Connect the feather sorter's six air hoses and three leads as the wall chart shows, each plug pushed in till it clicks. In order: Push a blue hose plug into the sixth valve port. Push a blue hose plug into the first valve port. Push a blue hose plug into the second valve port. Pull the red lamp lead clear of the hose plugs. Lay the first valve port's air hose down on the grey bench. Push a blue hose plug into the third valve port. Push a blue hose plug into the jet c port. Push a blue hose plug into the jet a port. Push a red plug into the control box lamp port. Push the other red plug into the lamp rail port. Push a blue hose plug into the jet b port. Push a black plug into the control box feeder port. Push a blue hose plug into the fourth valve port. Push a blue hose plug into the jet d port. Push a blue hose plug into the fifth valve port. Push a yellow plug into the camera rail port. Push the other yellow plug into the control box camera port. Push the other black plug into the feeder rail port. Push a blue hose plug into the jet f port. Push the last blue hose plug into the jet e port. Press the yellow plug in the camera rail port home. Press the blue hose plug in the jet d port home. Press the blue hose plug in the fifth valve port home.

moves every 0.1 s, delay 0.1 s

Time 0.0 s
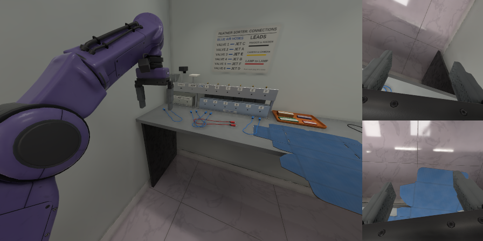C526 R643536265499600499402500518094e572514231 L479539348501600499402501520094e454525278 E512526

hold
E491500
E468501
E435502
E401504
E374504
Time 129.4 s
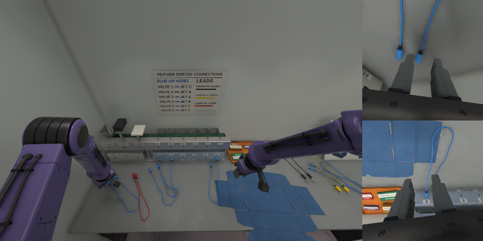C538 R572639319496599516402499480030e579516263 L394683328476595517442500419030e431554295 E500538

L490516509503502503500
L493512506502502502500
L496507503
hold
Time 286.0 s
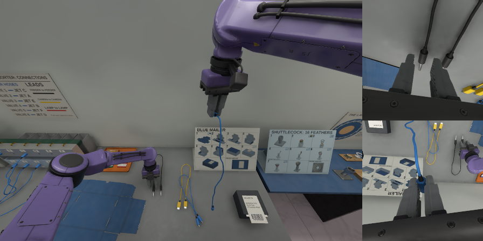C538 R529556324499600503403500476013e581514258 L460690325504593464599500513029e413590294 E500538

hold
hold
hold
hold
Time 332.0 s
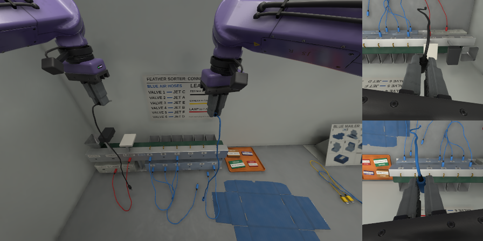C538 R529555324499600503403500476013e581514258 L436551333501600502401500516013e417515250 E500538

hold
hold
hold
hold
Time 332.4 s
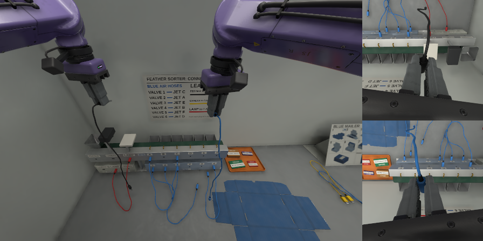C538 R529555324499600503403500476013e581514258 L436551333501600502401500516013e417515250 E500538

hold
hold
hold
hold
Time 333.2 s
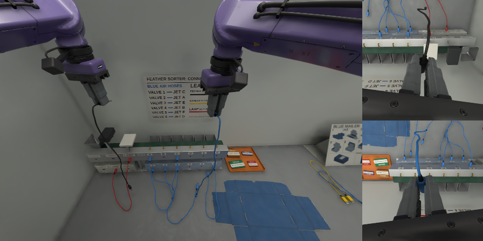C538 R529555324499600503403500476013e581514258 L436551333501600502401500516013e417515250 E500538

hold
hold
hold
hold
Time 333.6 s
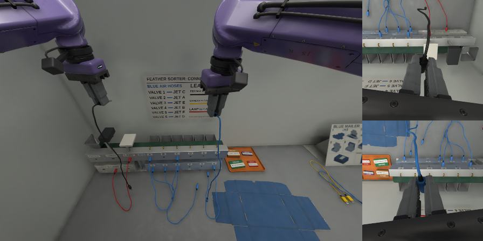C538 R529555324499600503403500476013e581514258 L436551333501600502401500516013e417515250 E500538

hold
hold
hold
hold
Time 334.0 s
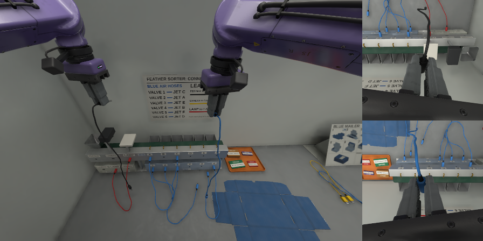C538 R529555324499600503403500476013e581514258 L436551333501600502401500516013e417515250 E500538

hold
hold
hold
hold
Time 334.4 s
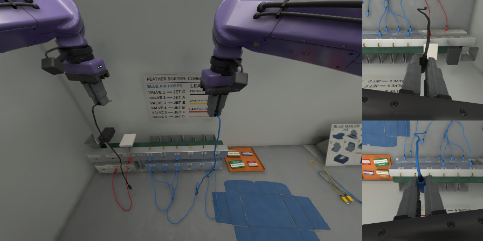C538 R529555324499600503403500476013e581514258 L436551333501600502401500516013e417515250 E500538

hold
hold
hold
hold
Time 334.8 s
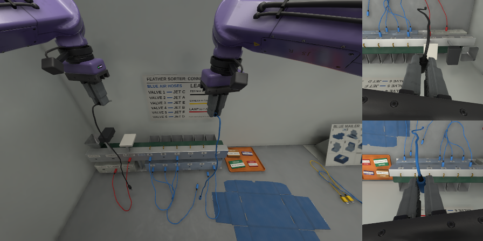C538 R529555324499600503403500476013e581514258 L436551333501600502401500516013e417515250 E500538

hold
hold
hold
hold
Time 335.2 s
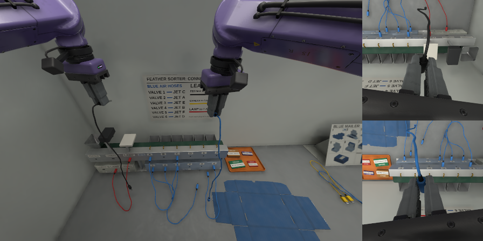C538 R529555324499600503403500476013e581514258 L436551333501600502401500516013e417515250 E500538

hold
hold
hold
hold
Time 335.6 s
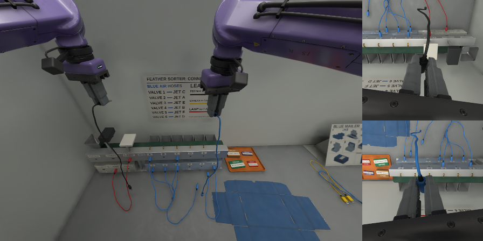C538 R529555324499600503403500476013e581514258 L436551333501600502401500516013e417515250 E500538

hold
hold
hold
hold
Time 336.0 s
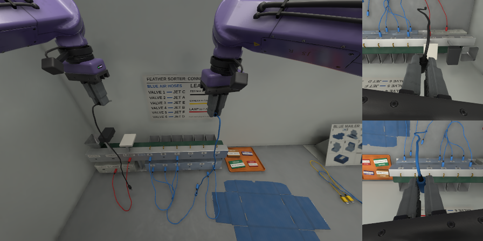C538 R529555324499600503403500476013e581514258 L436551333501600502401500516013e417515250 E500538

hold
hold
hold
hold
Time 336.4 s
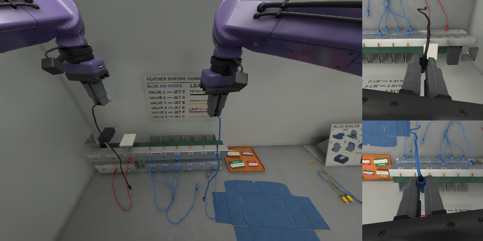C538 R529555324499600503403500476013e581514258 L436551333501600502401500516013e417515250 E500538

hold
hold
hold
hold
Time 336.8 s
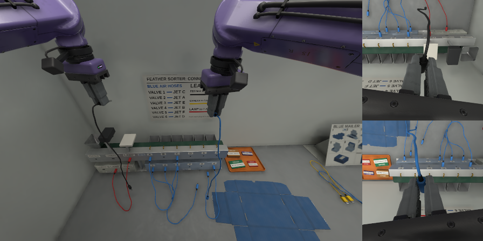C538 R529555324499600503403500476013e581514258 L436551333501600502401500516013e417515250 E500538

hold
hold
hold
hold
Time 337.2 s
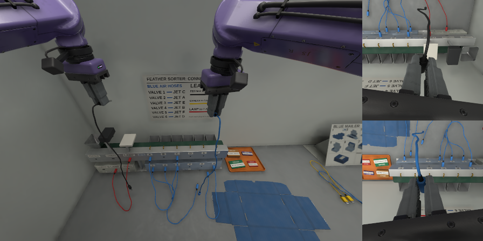C538 R529555324499600503403500476013e581514258 L436551333501600502401500516013e417515250 E500538

hold
hold
hold
hold
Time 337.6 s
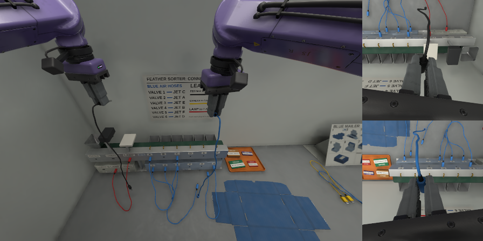C538 R529555324499600503403500476013e581514258 L436551333501600502401500516013e417515250 E500538

hold
hold
hold
R497500502 L503500500
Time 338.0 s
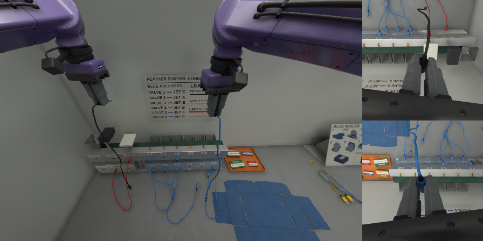C538 R529555324499600503403500476013e581514258 L436551333501600502401500516013e417515250 E500538

R493500504 L507501499
R488501507 L511501499
R485501509 L514502500500499500500
R481501511 L517503500
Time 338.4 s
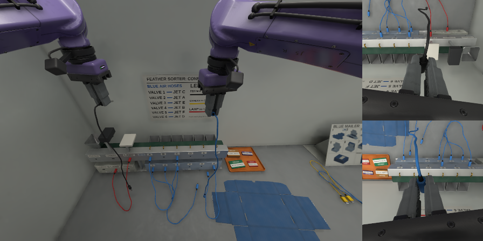C538 R527556325499600502403500476013e579514259 L438551332501600502401500516013e418514251 E500538

R479501513 L518505500
R479502514 L519507500500499499500
R479503514 L518509500
R479504514500501500500 L516512499500498499500
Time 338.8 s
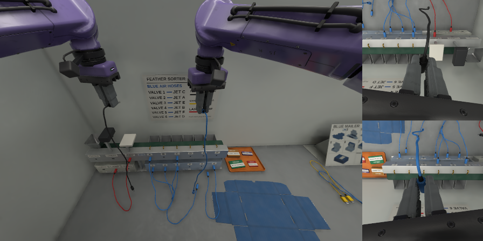C538 R519556329499600502403500476013e571515264 L445553333501600502401500515013e421513251 E500538

R478506515 L513514498499498500500
R480510514500502500500 L510517498
R483514513 L508518498499499500500
R487518510 L506520498499499500500
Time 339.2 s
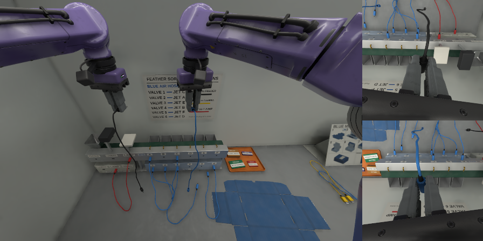C538 R512558335500600502403500477013e563518269 L450558332501600501401501513013e422513251 E500538

R491520508499501500500 L505520498499499500500
R493522505e498507510 L504521498499499500500e495503503
R495522504499502500500 L503520498499499500500
R496521502499502500500 L502518499499499500500
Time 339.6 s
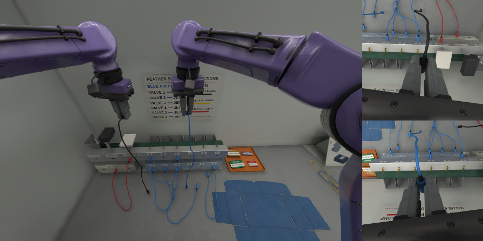C538 R507565338500600501402500479013e559521272 L452565332501600500401501511013e422513252 E500538

R497518501 L501514500
R498514501499501500500 L500511499
R499510500 L500507499
R500506500 L500504499499500500500
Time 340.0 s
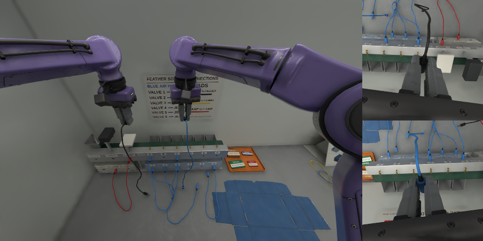C538 R506572338500600500402500481013e559522274 L452571332501600499401501510013e421514253 E500538

hold
hold
hold
B498500501
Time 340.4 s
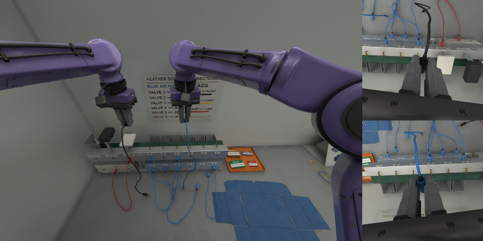C538 R506574339500600499402500481013e559522275 L452572332501600498401501510013e421514253 E500538

B487500504
B472500509
L500498495 B460500512
B458500513
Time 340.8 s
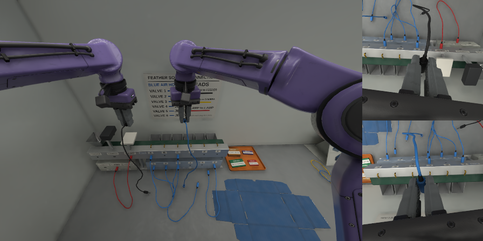C538 R506575338500600498402499481013e559522272 L452573331501600497401501510013e421514250 E500538

B466500511
R500500500 B482500506
hold
hold
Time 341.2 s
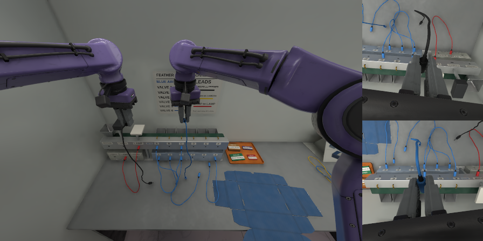C537 R506573339500600501402500481013e560523279 L452571332501600500401501510013e421515257 E500538

hold
hold
hold
hold
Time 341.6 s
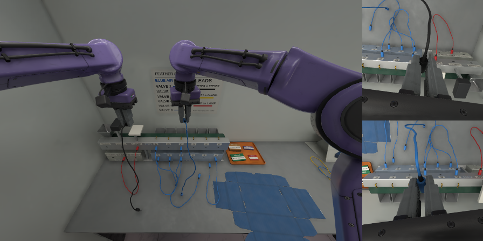C538 R506575338500600499402499481013e559522273 L452573331501600497401501510013e421514251 E500538

hold
hold
hold
hold
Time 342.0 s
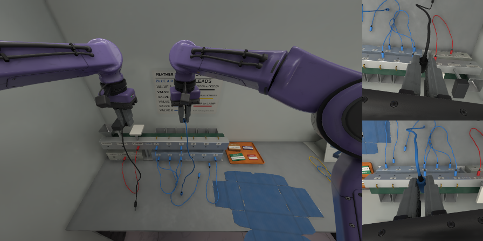C538 R506574339500600500402500481013e559522275 L452572332501600498401501510013e421514254 E500538

hold
hold
hold
hold
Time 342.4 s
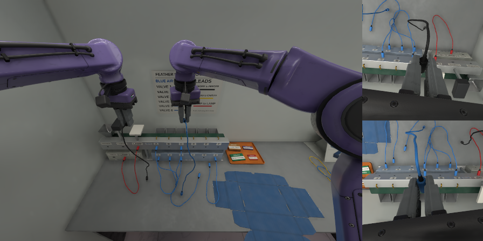C538 R506574339500600500402500481013e559522275 L452572332501600498401501510013e421514254 E500538

hold
hold
hold
hold
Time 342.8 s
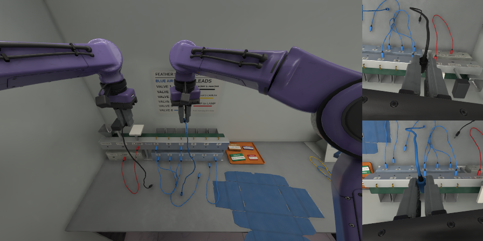C538 R506574338500600499402500481013e559522274 L452573332501600498401501510013e421514253 E500538

hold
hold
hold
hold
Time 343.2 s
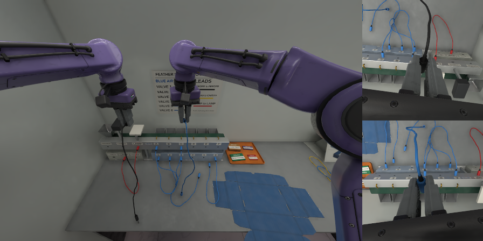C538 R506574339500600499402500481013e559522275 L452572332501600498401501510013e421514253 E500538

hold
hold
hold
hold
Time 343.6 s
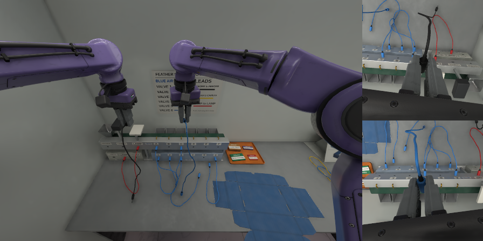C538 R506574339500600499402500481013e559522275 L452572332501600498401501510013e421514253 E500538

hold
hold
hold
hold
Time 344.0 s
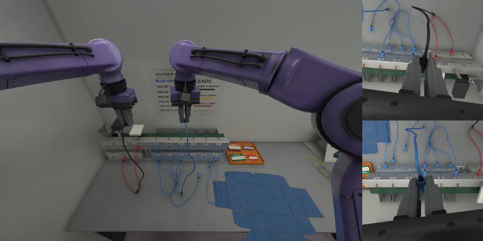C538 R506574339500600499402500481013e559522275 L452572332501600498401501510013e421514253 E500538

hold
hold
hold
hold
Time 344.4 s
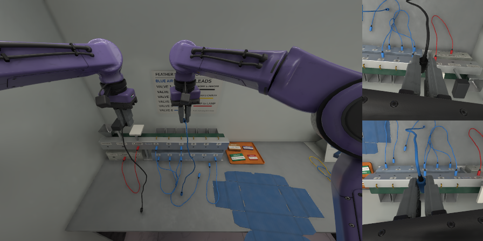C538 R506574339500600499402500481013e559522275 L452572332501600498401501510013e421514253 E500538

hold
hold
hold
hold
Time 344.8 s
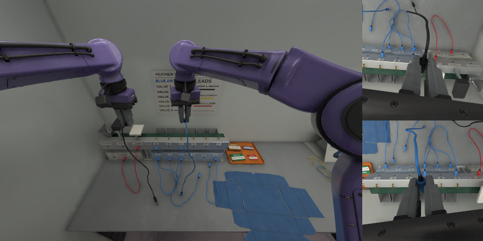C538 R506574339500600499402500481013e559522275 L452572332501600498401501510013e421514253 E500538

hold
hold
hold
hold
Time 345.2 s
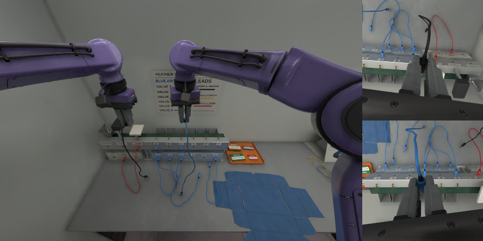C538 R506574339500600499402500481013e559522275 L452572332501600498401501510013e421514253 E500538

hold
hold
hold
hold
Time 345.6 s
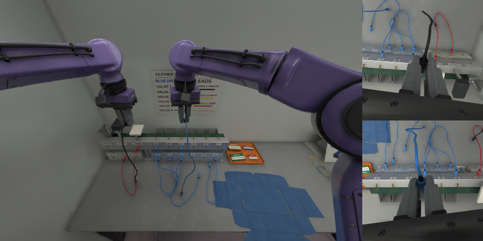C538 R506574339500600499402500481013e559522275 L452572332501600498401501510013e421514253 E500538

hold
hold
hold
hold
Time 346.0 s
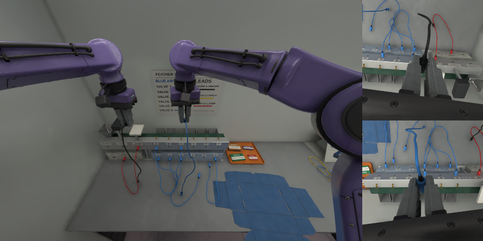C538 R506574339500600499402500481013e559522275 L452572332501600498401501510013e421514253 E500538

hold
R502499503 L501499503
R505499506501500500500 L503498507
R509498511502501500500 L505496513
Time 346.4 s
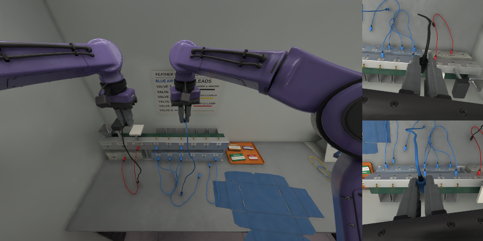C538 R506574339500600499402500481013e559523275 L452572332501600498401501510013e421514254 E500538

R511497514 L507495518
R514496518502501501500 L509494523
R515495519503501501500 L510493525
R516496521 L511494527501500500500
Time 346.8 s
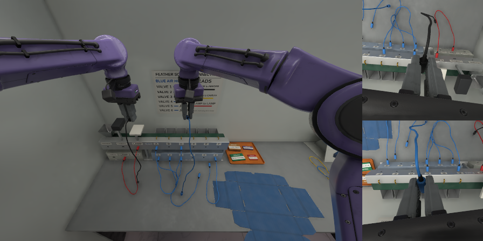C538 R510573343499600501402500482013e560524276 L454571338501600498401501510013e425516259 E500538

R516496520503501500500 L511495527
R516498520502502500500 L510496526
R516498519 L509497525
R516500517 L507501521
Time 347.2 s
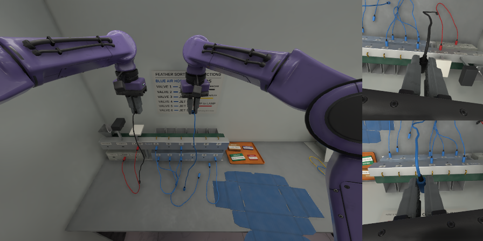C538 R515572351499600505401499484013e561526278 L458569348501600498401501510013e431519268 E500538

R514504513500501500500 L505506516500500500500
R509512506499501500500 L503515507499500500500
R504519499497500499500 L500522499498500500500
R501523494496500499500 L498526493497500500500
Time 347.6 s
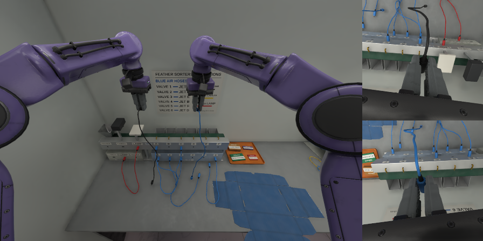C538 R520573356498600505401499485013e562528281 L460571354501600498401501510013e435523274 E500538

R500523491496500499500 L496527490497500500500
R500523490496500500500e509502502 L496526487496500501500e490500498
R501522489496500500500 L496525485496500501500
R500521486497500500500 L495522483496500501500
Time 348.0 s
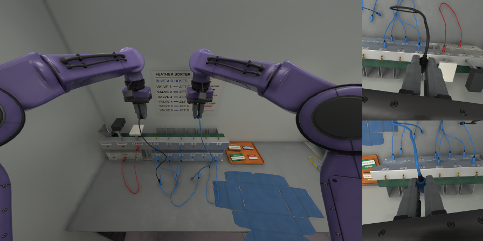C538 R521582354500600500401500485013e564529282 L459581351500600494401501510013e433523273 E500538

R499519484497500500500 L494520481496500500500
R499517481497500500500 L494518478495500500500
R499515480497500500500 L494516477495500500500
R500515479497500499500 L494515476495499500500
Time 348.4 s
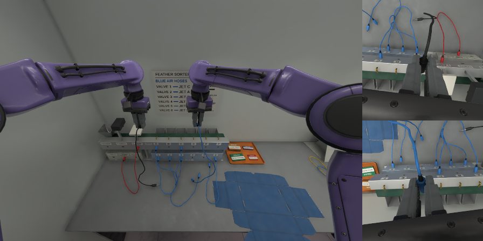C538 R521589348500600496401499485013e566528281 L457588344500599489401501510013e429522271 E500538

R501515478 L494514476495499501500
R501515478498500500500 L493514475495499501500
R500514477498500500500 L492514475495499500500
R499513478497500500500 L492514475496499500500
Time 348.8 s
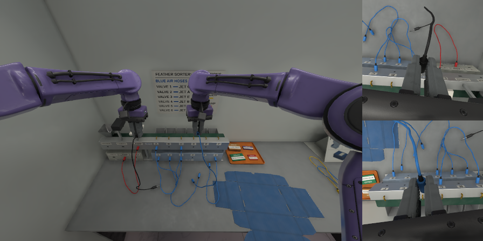C538 R521595340501600493401500485013e569526278 L455594336499598483400501509013e426520268 E500538

R499514478e508497496 L492513476496499500500
R498515479498500500500 L491514476496500501500
R498515479 L491515477496499501500
R498515480498500500500 L491517479e488501494
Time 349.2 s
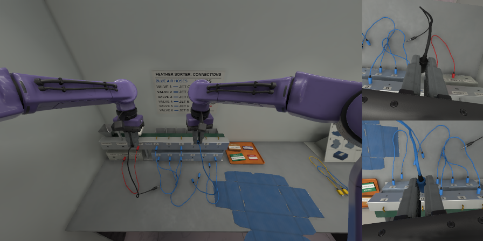C538 R521600333501600490401499485013e572524276 L452599327499598478400501508013e423519264 E500538

R498516481 L490519482498499500500
R497518483 L489522485
R495520486 L488523488499499500500
R495521487 L489524489500499500500
